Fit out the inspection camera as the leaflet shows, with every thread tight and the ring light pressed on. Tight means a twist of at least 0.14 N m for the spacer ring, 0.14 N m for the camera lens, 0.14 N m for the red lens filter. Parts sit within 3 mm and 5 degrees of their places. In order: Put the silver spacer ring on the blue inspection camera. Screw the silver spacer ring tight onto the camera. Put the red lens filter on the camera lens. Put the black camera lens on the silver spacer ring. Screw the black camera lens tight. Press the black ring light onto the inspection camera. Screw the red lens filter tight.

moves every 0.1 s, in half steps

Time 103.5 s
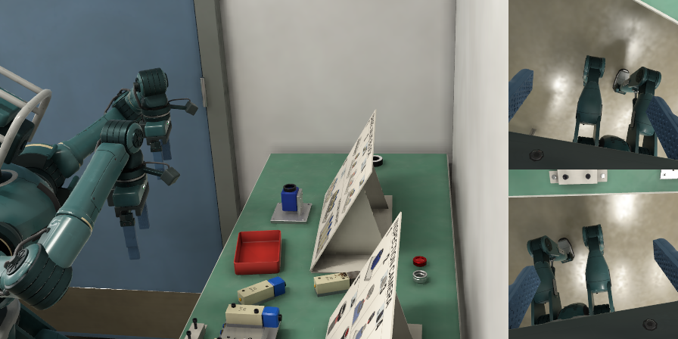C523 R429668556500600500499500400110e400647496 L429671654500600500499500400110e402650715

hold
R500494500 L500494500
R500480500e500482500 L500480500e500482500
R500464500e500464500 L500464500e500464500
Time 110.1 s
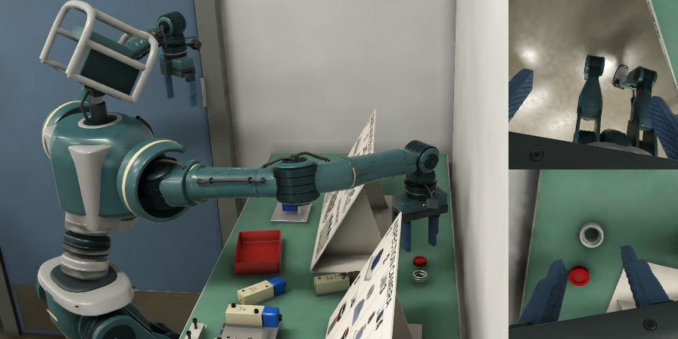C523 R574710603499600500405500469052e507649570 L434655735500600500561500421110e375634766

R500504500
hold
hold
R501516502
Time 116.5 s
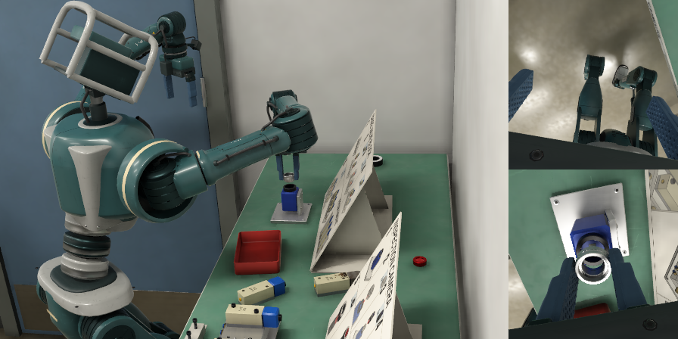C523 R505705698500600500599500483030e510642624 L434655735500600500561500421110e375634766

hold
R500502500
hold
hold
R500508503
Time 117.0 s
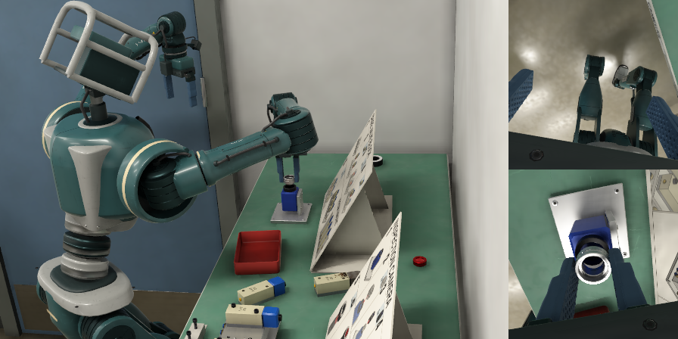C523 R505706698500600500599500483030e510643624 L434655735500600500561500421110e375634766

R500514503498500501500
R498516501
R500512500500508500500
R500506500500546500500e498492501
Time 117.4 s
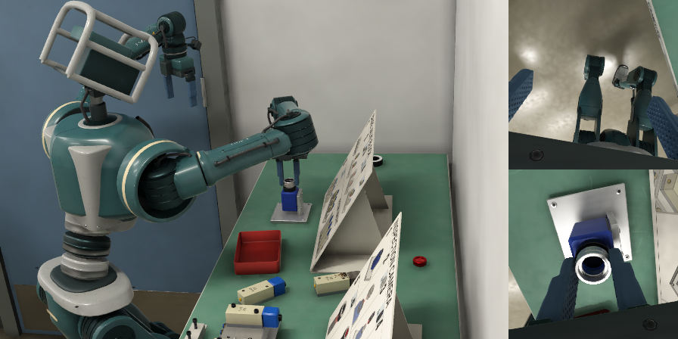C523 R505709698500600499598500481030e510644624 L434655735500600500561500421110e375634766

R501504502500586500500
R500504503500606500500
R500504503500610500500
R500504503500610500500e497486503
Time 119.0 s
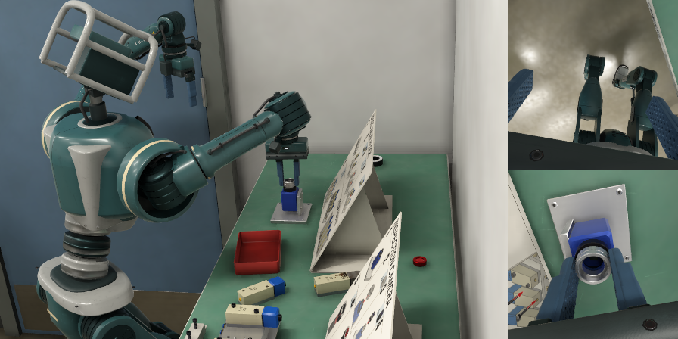C523 R505709699500600500404500527030e506632627 L434655735500600500561500421110e375634766

R500504503500610500500
R500502503500610500500
R500502503500608500500
R500502503500608500500
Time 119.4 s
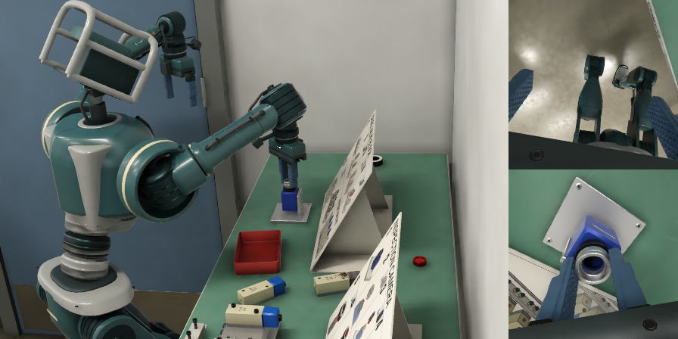C523 R506709698500600500454500589030e504628628 L434655735500600500561500421110e375634766

R500502503500610500500e495494507
R500502503500610500500
R500502503498610501500e500502503
R501502502498610501500
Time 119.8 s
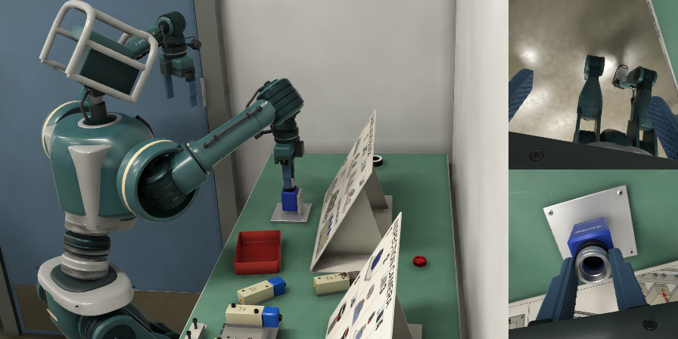C523 R505709698500600500535500594030e503627629 L434655735500600500561500421110e375634766

R501502502500610500500
R501502502500608500500
R501502502500602500500
R501502502500564500500
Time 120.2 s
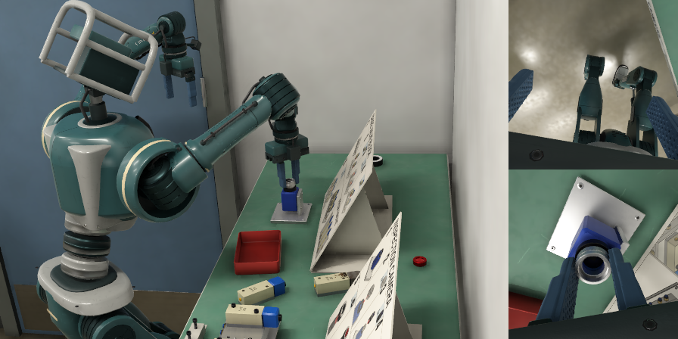C523 R505709698500600500592500540030e500623630 L434655735500600500561500421110e375634766

hold
R501502502500504500500
hold
hold
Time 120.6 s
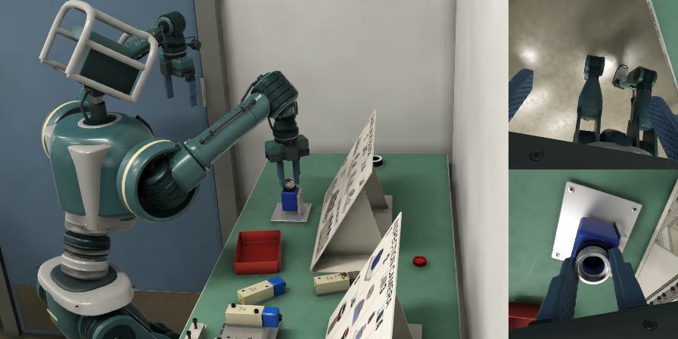C523 R505709698500600500595500530030e500622631 L434655735500600500561500421110e375634766

R501500502500484500514
R501500502500462500500
R501500502500428500500
R500500500500398500500
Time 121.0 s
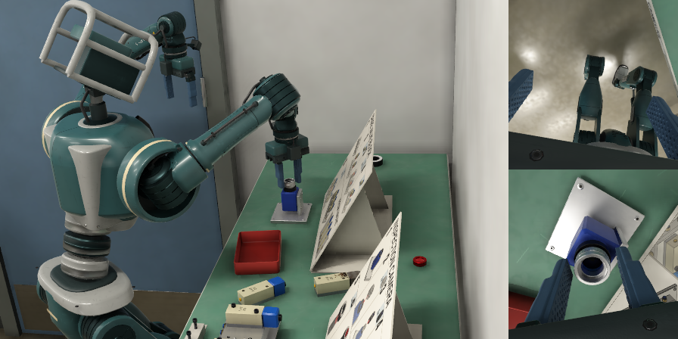C523 R506709699500600500582500557044e501624630 L434655735500600500561500421110e375634766

R500500500500386500500
R500500500500382500500
R500500500500382500500
R500500500500382500500
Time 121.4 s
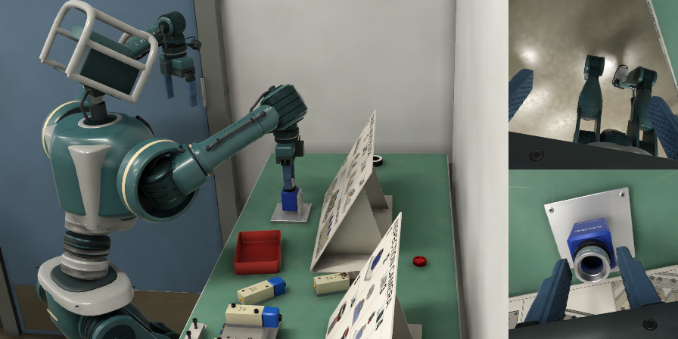C523 R506709699500600500507500600044e505630628 L434655735500600500561500421110e375634766

R500500500500384500500
R500500500500384500500e507514496
R498500501501384502500
R498500501501382502500
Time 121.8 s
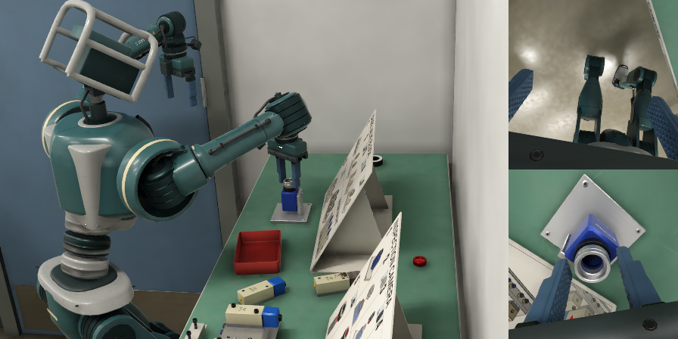C523 R506709699500600500427500568044e507634626 L434655735500600500561500421110e375634766

R502500499500384500500
R500500500502384499500
R500500500500382500500e503512497
R500500500500382500500
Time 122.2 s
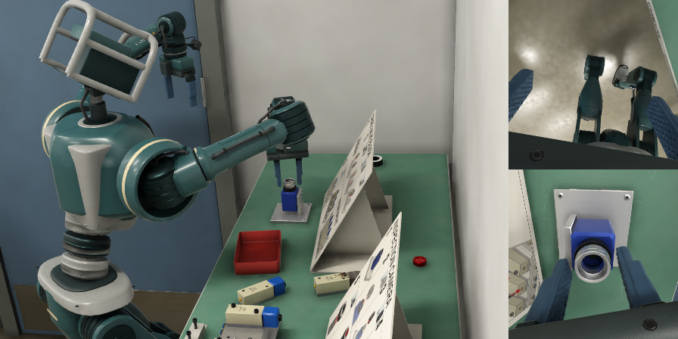C523 R505709699500600500401500485044e508638626 L434655735500600500561500421110e375634766

R500498500500382500500
R500500500500382500500
R500500500501384502500e503510497
R500500500501382502500
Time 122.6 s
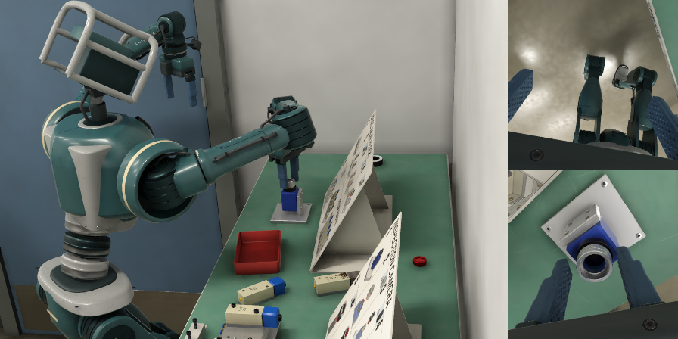C523 R505709699500600500450500413044e509641625 L434655735500600500561500421110e375635766

R500500500500382500500
R500500500500382500500
R500500500500382500500e503508500
R500500500500392500480
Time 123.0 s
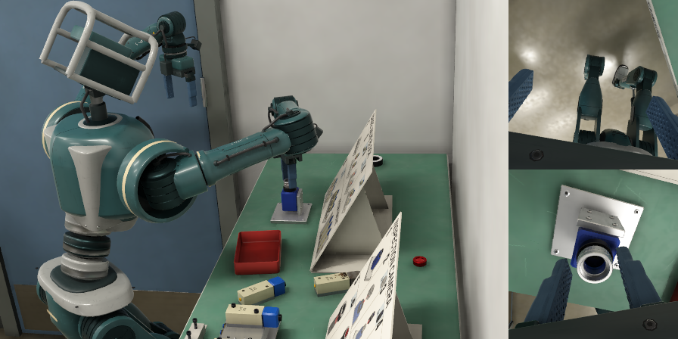C523 R505709699499600500538500407044e510644624 L434655735500600500561500421110e375634766

R500500500500450500500
R500500500500514500500
R498500501500566500500
R498500501500600500500
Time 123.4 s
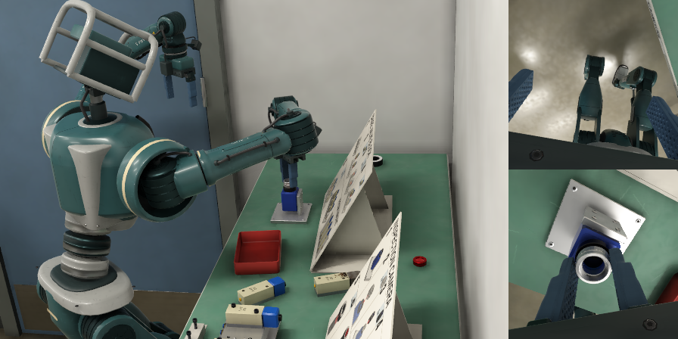C523 R505709698499600500537500407031e510644624 L434655735500600500561500421110e375634766

R498500501500612500500e496484501
R498500501500614500490
R498500501500616500500
R500500503500616500500
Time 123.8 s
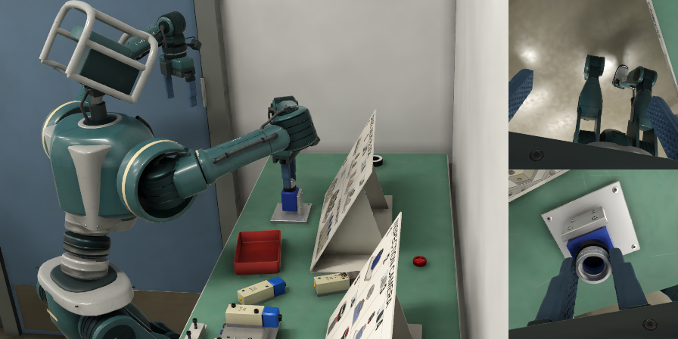C523 R505709698499600500453500412031e509641624 L434655735500600500561500421110e375634766

R500500503500616500500
R500500503500616500500e492482507
R500500503500616500500
R500500503500616500500
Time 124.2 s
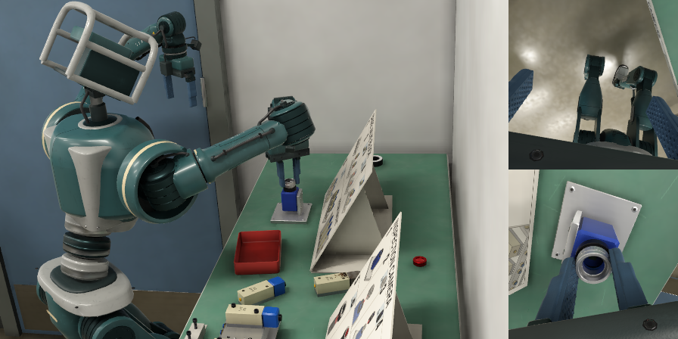C523 R505709698500600500402500480031e508638625 L434655735500600500561500421110e375635766

R500500503500614500500
R501500504500616500500
R501502504500616500500e492480509
R501502504500616500500
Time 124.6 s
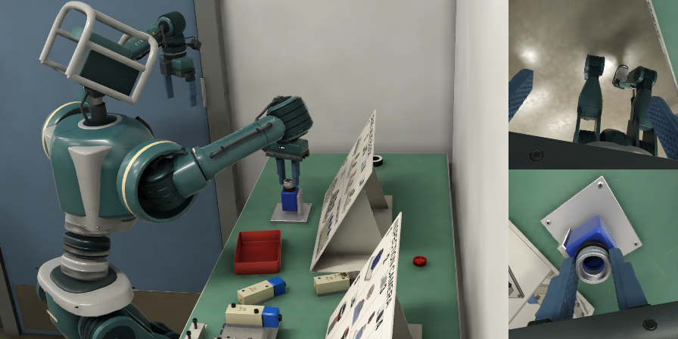C523 R505709698500600500423500563031e507634626 L434655735500600500561500421110e375634766

R501500504500614500500
R503500503500616500500
R503500503500616500500e488476508
R503500503499616498500
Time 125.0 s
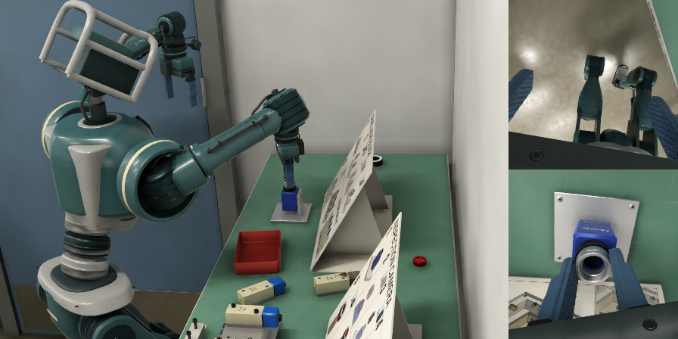C523 R505709698499600500499500600031e505630627 L434655735500600500561500421110e375634766

R501500502499616498500
R501500502499616498500
R501500502499616498500
R501502502500608500500
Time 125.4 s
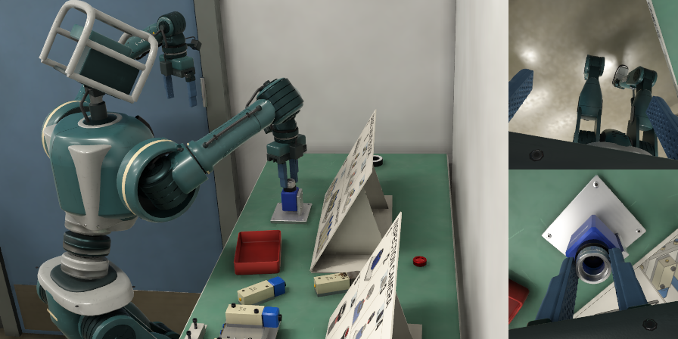C523 R505709698500600500577500564031e502625629 L434655735500600500561500421110e375634766

R501500502500568500500
hold
hold
R501500502500500500500
